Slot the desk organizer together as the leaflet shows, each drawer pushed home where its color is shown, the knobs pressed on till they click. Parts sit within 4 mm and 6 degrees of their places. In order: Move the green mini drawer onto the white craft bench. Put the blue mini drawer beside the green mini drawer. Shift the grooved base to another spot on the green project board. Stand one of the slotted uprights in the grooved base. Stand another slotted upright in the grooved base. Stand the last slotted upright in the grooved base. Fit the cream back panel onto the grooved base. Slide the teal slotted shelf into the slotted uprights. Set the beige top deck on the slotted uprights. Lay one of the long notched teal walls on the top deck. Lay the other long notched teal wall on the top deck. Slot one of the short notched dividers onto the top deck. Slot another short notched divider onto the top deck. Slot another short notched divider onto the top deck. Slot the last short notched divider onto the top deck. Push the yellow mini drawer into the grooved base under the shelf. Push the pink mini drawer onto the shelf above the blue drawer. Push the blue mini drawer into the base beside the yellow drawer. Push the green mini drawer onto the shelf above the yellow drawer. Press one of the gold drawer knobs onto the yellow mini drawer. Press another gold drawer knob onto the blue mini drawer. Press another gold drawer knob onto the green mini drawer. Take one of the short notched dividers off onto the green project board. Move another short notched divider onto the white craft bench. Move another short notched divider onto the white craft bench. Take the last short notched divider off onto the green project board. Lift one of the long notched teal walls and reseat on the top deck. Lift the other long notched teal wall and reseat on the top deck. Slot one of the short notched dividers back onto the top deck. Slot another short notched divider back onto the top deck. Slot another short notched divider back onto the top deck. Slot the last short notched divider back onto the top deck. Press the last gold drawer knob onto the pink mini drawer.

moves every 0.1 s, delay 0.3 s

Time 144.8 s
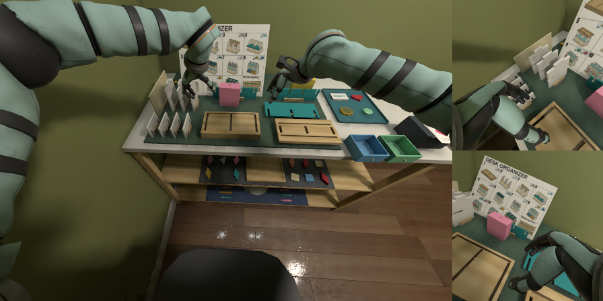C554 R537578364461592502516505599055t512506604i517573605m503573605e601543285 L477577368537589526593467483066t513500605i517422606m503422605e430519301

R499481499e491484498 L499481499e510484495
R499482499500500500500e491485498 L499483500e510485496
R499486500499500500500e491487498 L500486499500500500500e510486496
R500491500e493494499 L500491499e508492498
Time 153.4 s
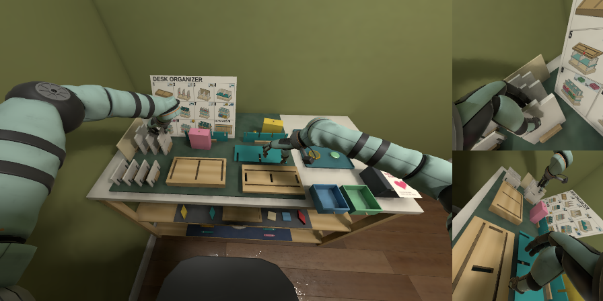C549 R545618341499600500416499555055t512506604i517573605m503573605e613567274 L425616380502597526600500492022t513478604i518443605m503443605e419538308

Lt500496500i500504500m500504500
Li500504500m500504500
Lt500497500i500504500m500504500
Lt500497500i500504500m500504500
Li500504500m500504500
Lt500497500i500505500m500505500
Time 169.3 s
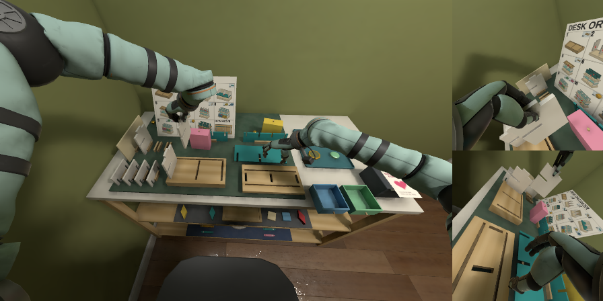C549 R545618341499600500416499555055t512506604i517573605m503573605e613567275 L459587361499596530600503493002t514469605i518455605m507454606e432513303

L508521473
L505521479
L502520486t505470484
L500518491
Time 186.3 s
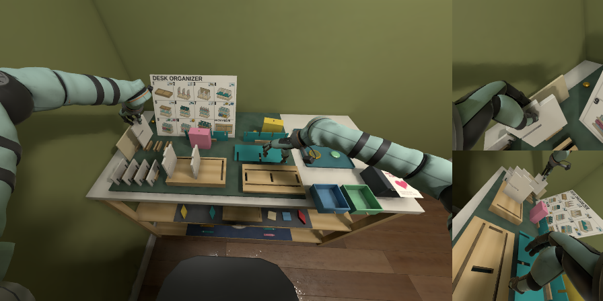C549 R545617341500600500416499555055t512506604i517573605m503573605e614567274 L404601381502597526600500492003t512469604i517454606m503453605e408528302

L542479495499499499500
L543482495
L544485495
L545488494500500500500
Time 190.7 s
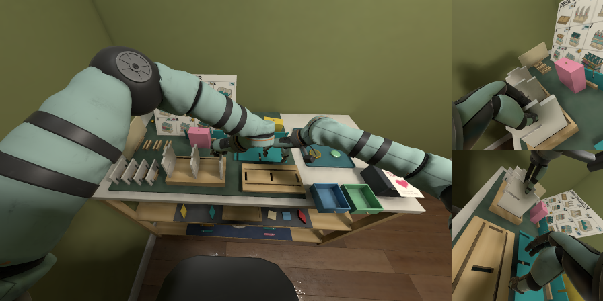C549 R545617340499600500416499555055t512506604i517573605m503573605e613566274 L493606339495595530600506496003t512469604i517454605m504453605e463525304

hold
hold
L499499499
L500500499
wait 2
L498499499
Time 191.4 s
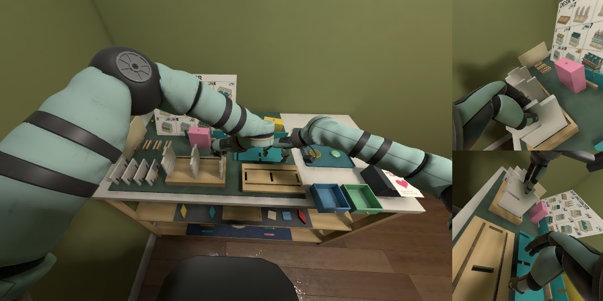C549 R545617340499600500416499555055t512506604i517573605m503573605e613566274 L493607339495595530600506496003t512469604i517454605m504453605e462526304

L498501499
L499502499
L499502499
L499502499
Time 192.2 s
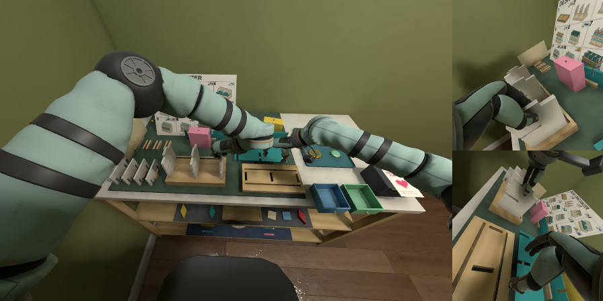C549 R545617340499600500416499555055t512506604i517573605m503573605e613566274 L493609339495595530600506497003t512469604i517454605m504453605e463527304

L499501499
L499502499
L499502499
L499503499
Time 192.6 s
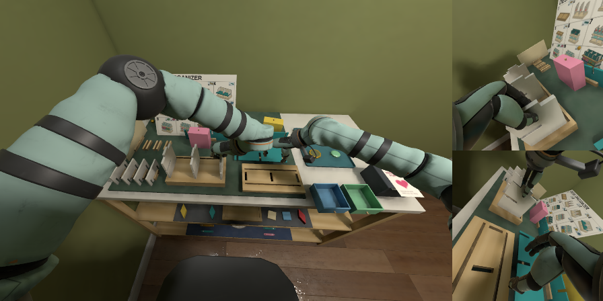C549 R545617340499600500416499555055t512506604i517573605m503573605e613566274 L493610339495595530600506497003t512469604i517454605m504453605e463528304

L499498499
hold
hold
hold
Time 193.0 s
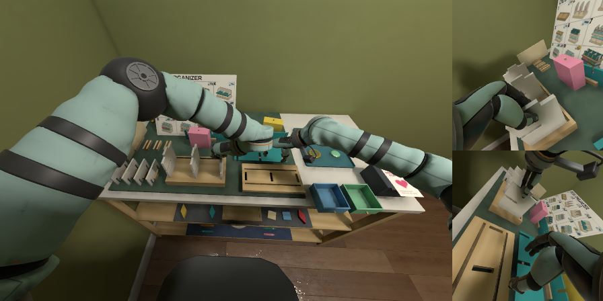C549 R545617341499600500416499555055t512506604i517573605m503573605e613567275 L493611339495595530600506497003t513469604i517454605m504454605e463529305

L499499499
hold
Lt501493498i500506498m500503499
Lt500501500i500501500m500501500
Li500499500m500499500
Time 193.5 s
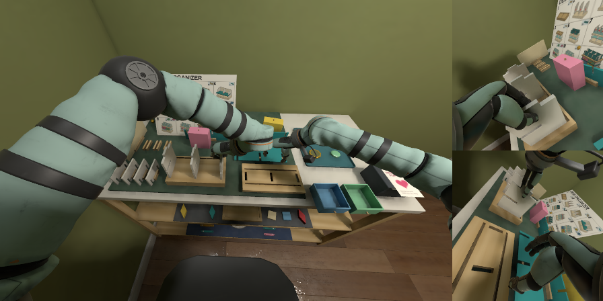C549 R545617340499600500416499555055t512506604i517573605m503573605e613566274 L493610339495595530600506497003t513469604i517454605m504453605e463528304

Lt500501500i500498500m500498500
Lt500501500i500497500m500497500
Lt500502500i500497500m500497500
L499498499t500507500i500491500m500493500
Lt500506500m500493500
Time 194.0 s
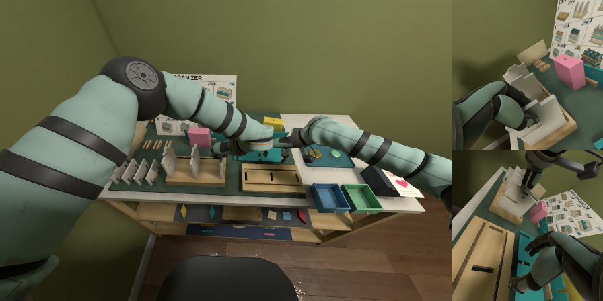C549 R545617340499600500416499555055t512506604i517573605m503573605e613566274 L493611339495595530600506496007t512472604i518452606m504452605e463528304

hold
Li500498500
hold
hold
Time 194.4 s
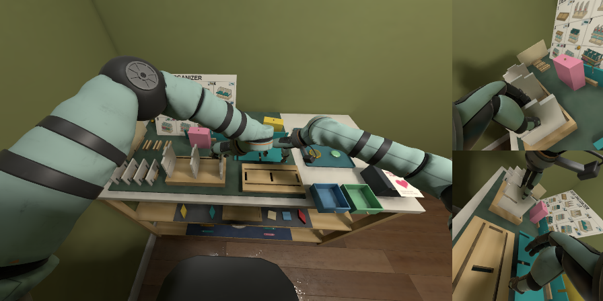C549 R545617340499600500416499554055t512506604i517573605m503573605e613566274 L493610339495595530600506496020t512477604i518444606m504445605e463528304

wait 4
L499496499
L499494499
L499490499
L498486499
L496482501
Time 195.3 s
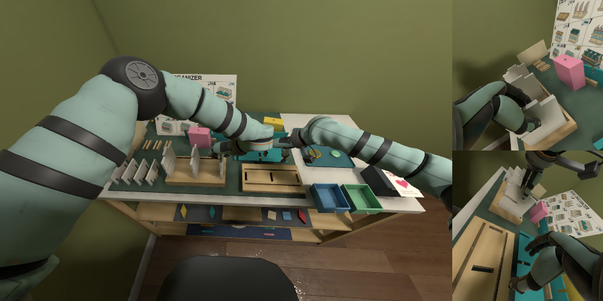C549 R545617340499600500416499555055t512506604i517573605m503573605e613566274 L493610339495595530600506496022t512478604i518443606m503443605e463528304

L492480504
L485481508
L478482511
L471485514
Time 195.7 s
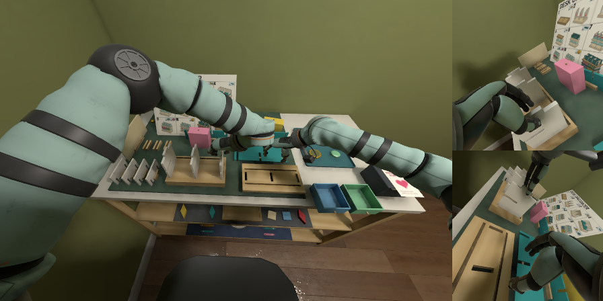C549 R545617340499600500416499555055t512506604i517573605m503573605e613566274 L493606339496595530600506496022t512478604i518443606m503443605e462524303

L464487516499500500500
L458491517
L455496516499500500500
L453500515499500500500
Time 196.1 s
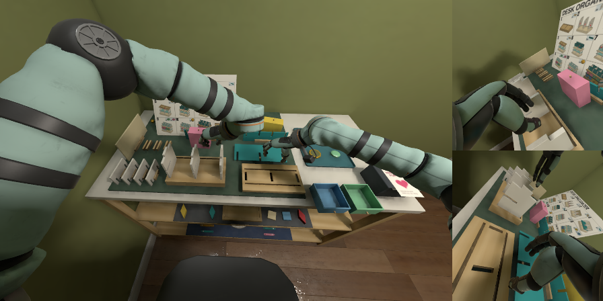C549 R545617340499600500416499554055t512506604i517573605m503573605e613567274 L484597345496595530600506496022t512478604i518443606m503443605e454518303

L453502514498500500500
L452502513498500500500
L452501514498501499500
L453500514
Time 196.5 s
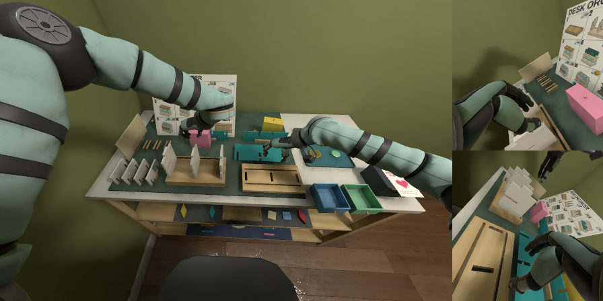C549 R545617340499600500416499554055t512506604i517573605m503573605e613566274 L465596352496596528600505496022t512478604i518443606m503443605e440515304

L453501514499500500500
L453502514498500500500
L452503514498500499500
L452503513499501499500
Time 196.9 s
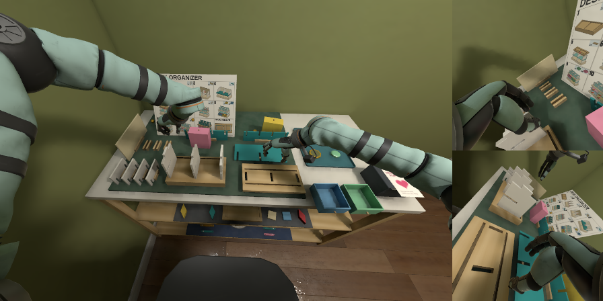C549 R545617340499600500416499555055t512506604i517573605m503573605e613566274 L445597359497597525600504495022t512478604i518443606m503443605e426516303

L452502512499501500500
L452501513499500500500
L453502513499500499500
L454502513499501499500
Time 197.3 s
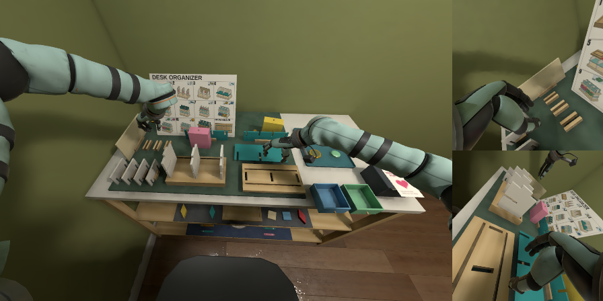C549 R545617340499600500416499555055t512506604i517573605m503573605e614566274 L424599366499598521600503494022t512478604i518443606m504443605e415519301

L455502514499501500500
L460505512499500500500
L467509509
L476512507500500500500
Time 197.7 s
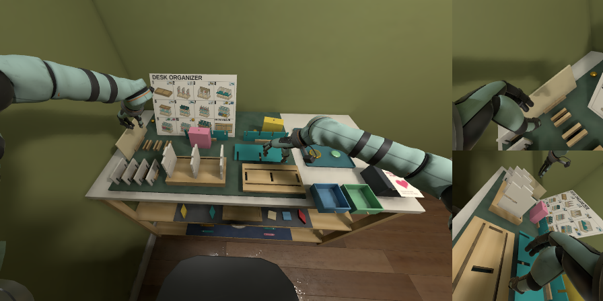C549 R545617340499600500416499555055t512506604i517573605m503573605e614566274 L403600373500598519600501494022t512478604i518443606m504443605e407523300

L483514506
L490516504
L496517502
L498515500
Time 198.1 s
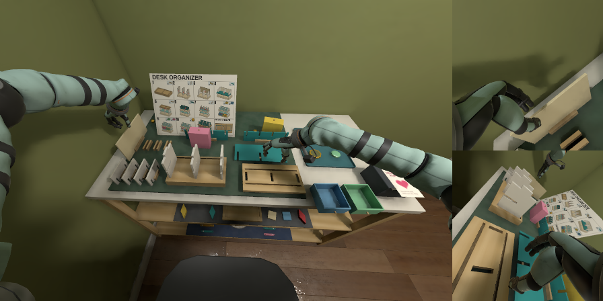C549 R545617340500600500416499555055t512506604i517573605m503573605e614566274 L388605378500599517600501494022t512478604i518443606m504443605e404531301

L499513499
L500510498
L500508498
L500505498
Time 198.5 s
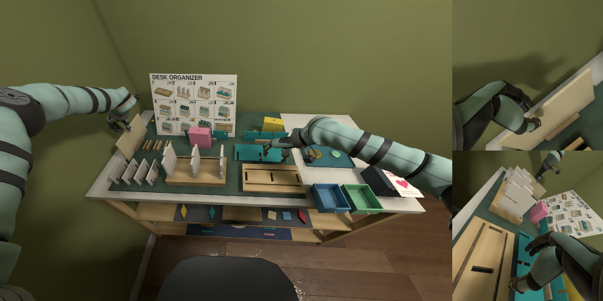C549 R545617340500600500416499555055t512506604i517573605m503573605e614566274 L385613380500599517600501494022t512478604i518443606m503443605e405538302

L500503499
hold
hold
hold
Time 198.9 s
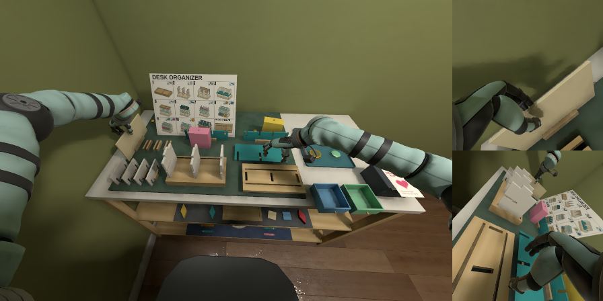C549 R545617340500600500416499555055t512506604i517573605m503573605e614566274 L385617380500599517600501494022t512478604i518443606m504443605e406541303

hold
L501498498
L502498498
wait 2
L500498498
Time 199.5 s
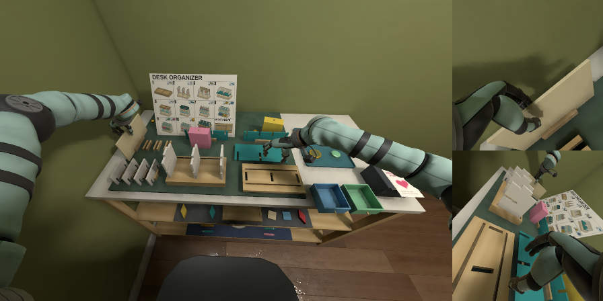C549 R545617340499600500416499555055t512506604i517573605m503573605e614566274 L385617380500599517600501494022t512478604i518443606m503443605e406541303

hold
Lt500497500i500505500m500503500
Lt500494500i500507500m500505500
Li500507499m500505500
Lt500495500i500507499m500505500
Lt500496500i500506500m500505500
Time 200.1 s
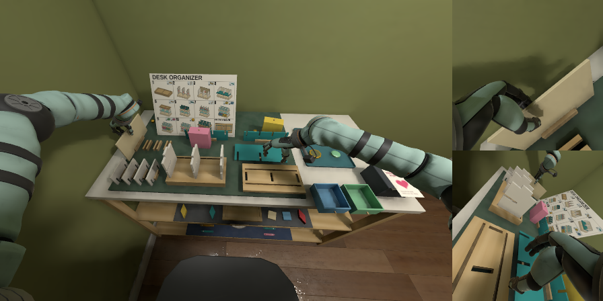C549 R545617340499600500416499555055t512506604i517573605m503573605e614566274 L385617380500599517600501494019t512477604i518445606m504445605e406541303

Lt500496500m500505500
Lt500495500i500505500m500505500
Lt501500500i500502500m500505500
Lt500498500i500503499m500501500
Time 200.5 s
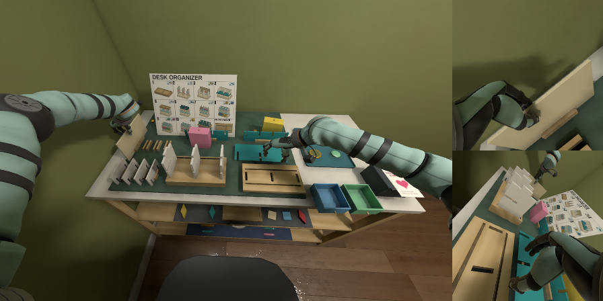C549 R545617340499600500416499555055t512506604i517573605m503573605e614566274 L385617380500599517600501494006t512471605i518453606m504451605e406541303

Lt501491497i499507497m500501498
Lt501483494i499510496m500503498
Lt502480492i499512495m500505497
hold
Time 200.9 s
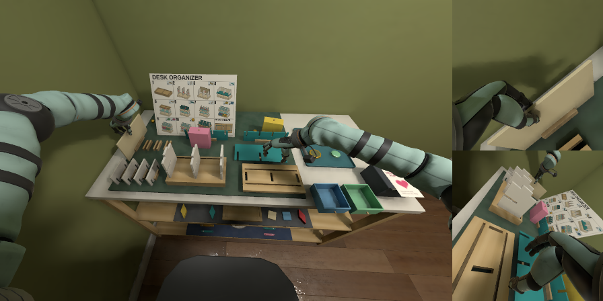C549 R545617340499600500416499555055t512506604i517573605m503573605e614566274 L385617380500599517600501494003t513470605i518456606m503454605e406541303

Li499513495
L500497498
L500495498
L500492499
L500489499
L500486498
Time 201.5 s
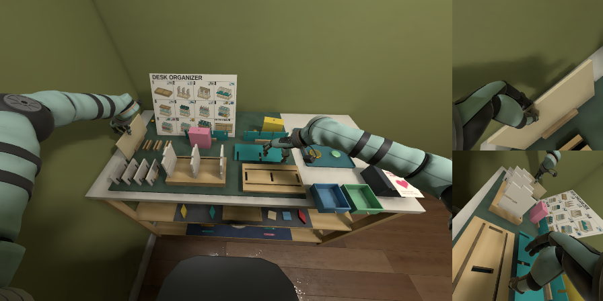C549 R545617340499600500416499554055t512506604i517573605m503573605e614566274 L385617379500599517600501494001t513469605i519456606m503455605e406541303

L501484498
L501485498
L501488499
L500491499
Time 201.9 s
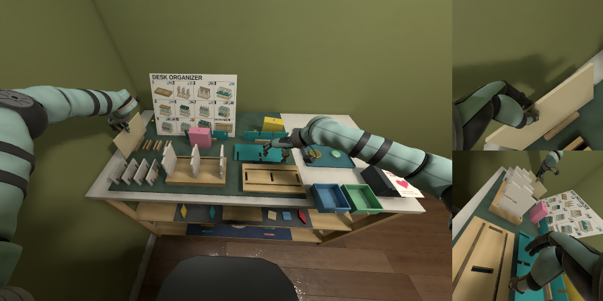C549 R545617340499600500416499554055t512506604i517573605m503573605e614566274 L385613379500599517600501494001t513469605i520456606m503455605e405538302

L500493499
hold
hold
Li497513494
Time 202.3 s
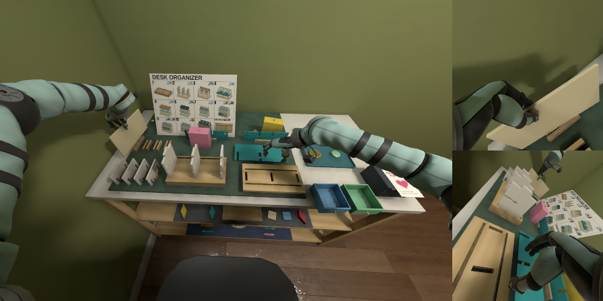C549 R545617340499600500416499555055t512506604i517573605m503573605e614566274 L385609380500599517600501494001t513469605i520456606m503454605e405536302

hold
L500497498
L501494497500501500500
L502490496500502500500
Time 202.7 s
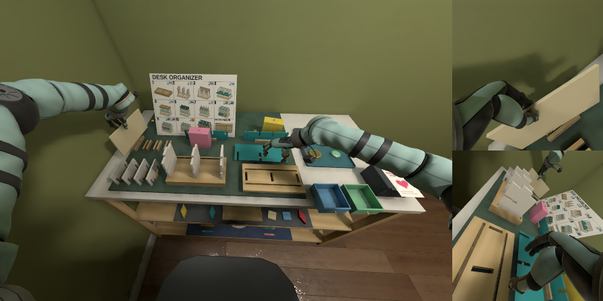C549 R545617340499600500416499554055t512506604i517573605m503573605e614566274 L385609380500599517600501494001t513469605i520457606m503454605e405535302

L503484495500504500500
L506479493500505499500
L508475492500507499500e490484490
L511474493501509500500e490484489
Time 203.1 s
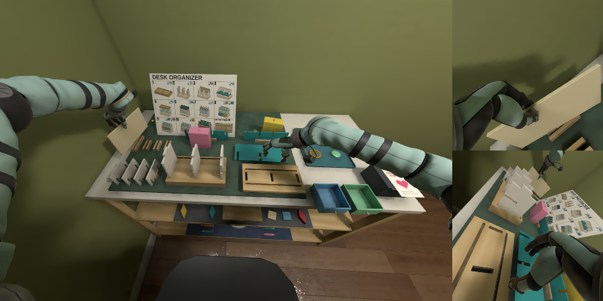C549 R545617340499600500416499554055t512506604i517573605m503573605e614566274 L386607379500599517600501492001t512469605i520457606m503454605e404533301

L514477494501510500500e493485490
L517481494501511500500
L519485496501512500500
L520486497501513499500
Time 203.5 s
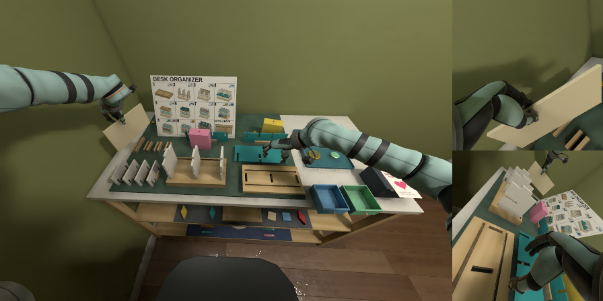C549 R545618341500600500416499554055t512506604i517573605m503573605e613568275 L390598377503598518598501479001t512469605i520457606m503454605e399527297

L520488497501513499500
L519489496501512499500
L520489496501513500500
L520489496502513500500
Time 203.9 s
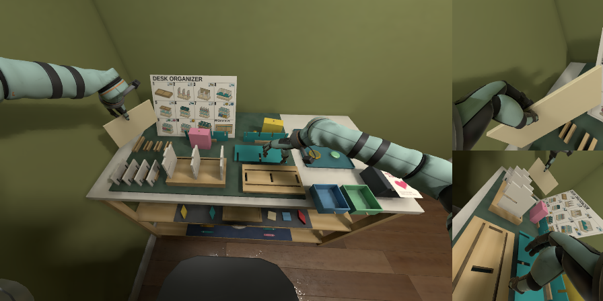C549 R545618341499600500416499555055t512506604i517573605m503573605e613567274 L398591375506598518592501461001t512469605i520457606m503454605e396521292

L520489496502513499500t504481493i497514494m501506498
L520490496501513499500
L520491496501513500500
L520493496501513500500i502513494m500504498
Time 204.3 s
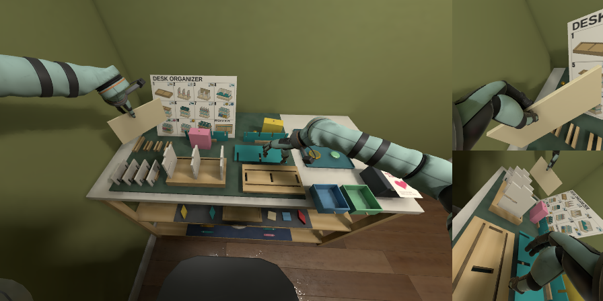C549 R545618341499600500416499555055t512506604i517573605m503573605e613567274 L407587374510598519583502444001t512469605i519457606m503454605e394518289

L520495497500513499500
L521496497500512499500
L522497497500513499500t501481492i497514493
L522497497500513500500
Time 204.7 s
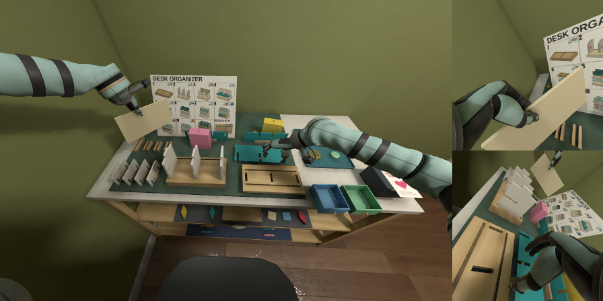C549 R545618341499600500416499555055t512506604i517573605m503573605e613567275 L416584373514597518570503429001t514469605i518455606m504455605e393516287

L521498497500513500500
L521498497500513499500t504482492i502512495
L522499497500513499500
L523499497501513500500
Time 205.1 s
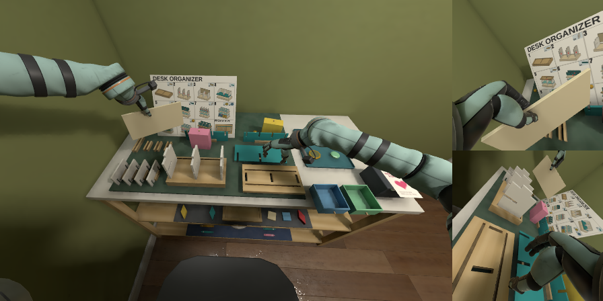C549 R545618341499600500416499555055t512506604i517573605m503573605e613567275 L425584372517597515557503418001t512468605i514456605m503454605e393516287

L523499498501513500500
L522499498500513499500
L521499496500513499500t503483493i502514495
L522500495500512500500
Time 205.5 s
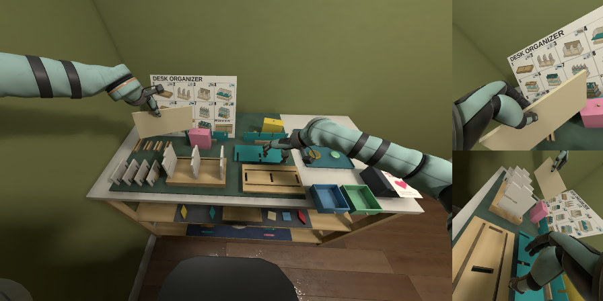C549 R545618341500600500416499555055t512506604i517573605m503573605e613567275 L436584371520597511537503407001t512468604i515455606m503455605e394516288

L524503495500511500500
L526506494500511500500
L526509491500510499500e509502509
L525513488500508499500t501483493i498514493m500506497
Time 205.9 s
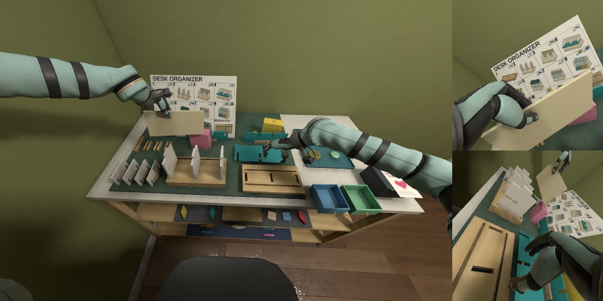C549 R545618341500600500416499555055t512506604i517573605m503573605e613567275 L446585370522597507519503402001t513468604i518455606m503454605e395517290

L523516487500506500500
L519519487500504500500
L513520488
L507520490500501499500
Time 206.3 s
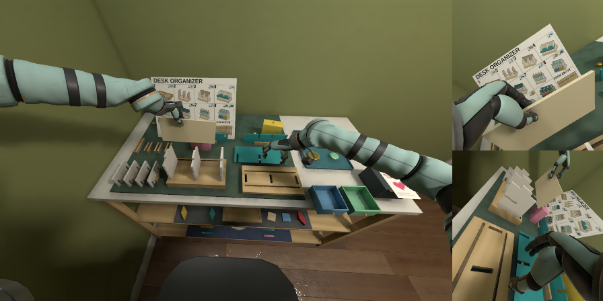C549 R545619342499600500416499554055t512506604i517573605m503573605e613568275 L457592367523597504505502400001t512468604i515455606m503454605e399519294

L503519491
L501517492
L501513494
L501509496
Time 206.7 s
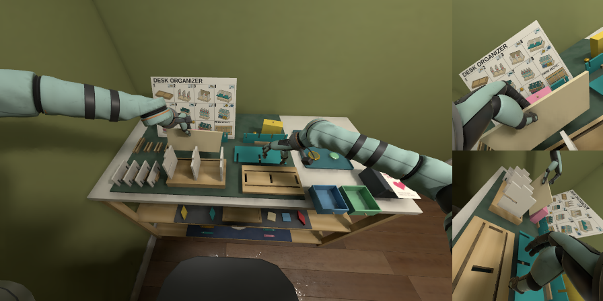C549 R545619341499600500416499555055t512506604i517573605m503573605e613568275 L462601362523597503502502400001t512468604i514455605m503455605e400524297

L500505497
L499502497
L499500498
hold
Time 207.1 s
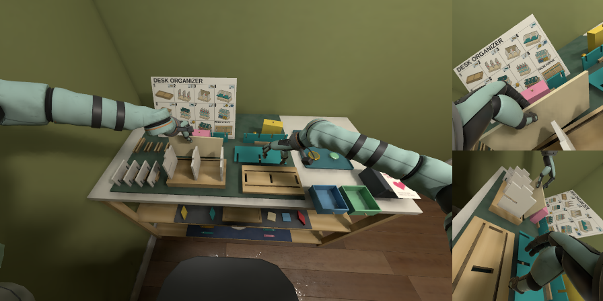C549 R545619341499600500416499555055t512506604i517573605m503573605e613568275 L463607360523597503502502400001t512468604i514455605m503455605e400528298

L500498499
hold
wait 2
L500498498501501499500
L500498498501502497500t501483493m501504498
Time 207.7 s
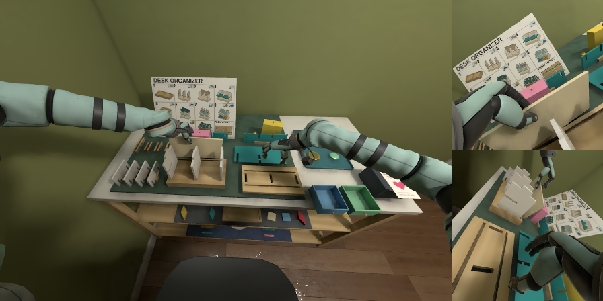C549 R545619341499600500416499555055t512506604i517573605m503573605e613568275 L463608360523597503502502400001t512468604i514455605m503455605e400529298

L499498499501502495500
L499498499501502495500
L499497498502502495500
L499498498502502495500
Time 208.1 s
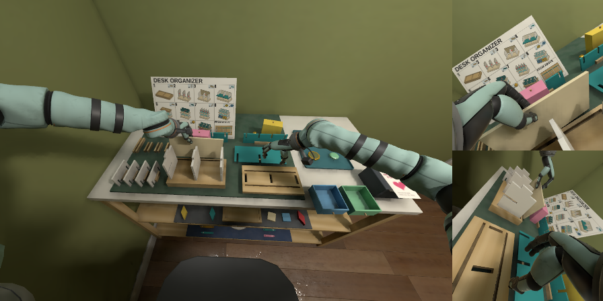C549 R545619341499600500416499555055t512506604i517573605m503573605e613568275 L463608360526596503500503400001t511468604i514455605m503455605e399529298

L499498497502502495500
L500499496502503496500
L500501495502504498500
L499501494503504499500
